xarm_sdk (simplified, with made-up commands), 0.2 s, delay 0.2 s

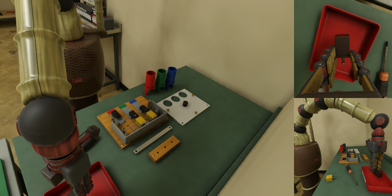R 807 -52 85, -1 0 -100, -80 -60 1, 29. Base. Camera 1033 9 581, -68 36 -64, 40 91 9
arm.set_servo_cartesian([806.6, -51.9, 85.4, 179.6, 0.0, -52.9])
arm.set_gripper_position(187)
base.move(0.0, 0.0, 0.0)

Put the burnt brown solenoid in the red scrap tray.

arm.set_servo_cartesian([810.6, -50.8, 60.9, 179.6, 0.0, -52.9])
arm.set_gripper_position(132)
base.move(0.2, -0.1, 0.0)
